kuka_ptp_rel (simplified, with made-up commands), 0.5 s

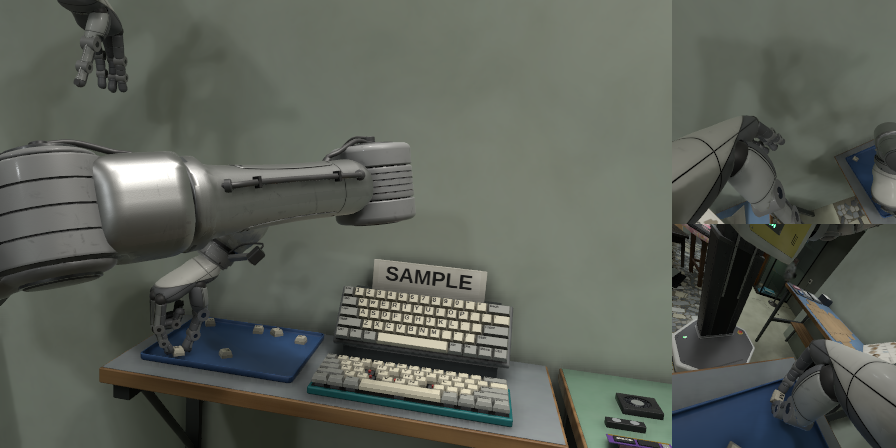R joints 76 65 -79 105 128 -67 -77, 548 -208 25, 0 0 -100, -52 85 0, 4, tips 16 36 134, 17 65 135, 7 47 77, -11 44 68. L joints 120 35 -64 73 -97 99 -116, 584 -68 441, 0 0 -100, -100 0 0, 104, tips 9 10 133, 25 -112 135, 6 -113 135, -11 -113 131. Torso joints 667. Base. Camera -398 -496 407, 98 4 -17, 5 -100 6

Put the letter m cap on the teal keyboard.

R: PTP_REL {A1 0.71, A2 0.53, A3 0.76, A4 0.29, A5 0.67, A6 -0.94, A7 0.62}
R: GRIP(0.5)
L: PTP_REL {A1 -0.01, A2 -0.03, A3 -0.01, A4 -0.06, A5 -0.01, A6 -0.02, A7 -0.04}
